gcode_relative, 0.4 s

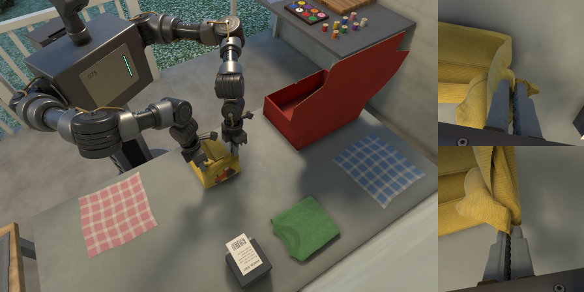R 549 -33 935, 23 1 -97, 88 -42 21, 3. L 613 93 935, 14 -18 -97, 89 -41 21, 6. Base. Camera 915 -382 1777, -36 45 -82, 82 57 -5

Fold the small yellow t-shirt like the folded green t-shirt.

T1 G91 G1 X-14.6 Y8.0 Z-0.4 A-0.4 B-0.9 C0.0 S1.0
T2 G91 G1 X-15.1 Y7.8 Z-0.4 A-0.4 B-0.9 C0.0 S7.4
